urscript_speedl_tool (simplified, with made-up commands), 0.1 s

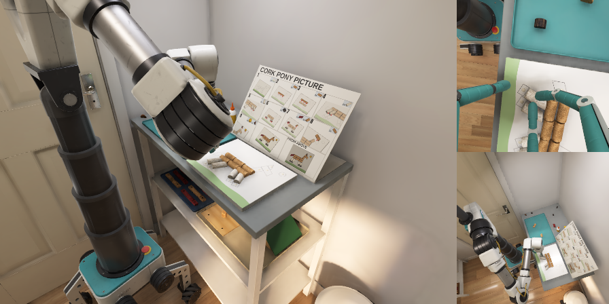R -67 464 735, 0 100 0, 95 0 30, 33, tips 0 -47 200, 9 5 200, -10 5 200. Base. Camera 532, 0 55 84, 100 0 0

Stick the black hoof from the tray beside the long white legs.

speedl(in_tool([0.121, 0.000, -0.004, 0.03, 0.02, -1.82]), a=5)
rq_move(206)
set_thumb([0.000, 0.000, 0.000])
set_index([0.000, 0.000, 0.000])
set_middle([0.000, 0.000, 0.000])
set_base([0.000, 0.000, 0.00])
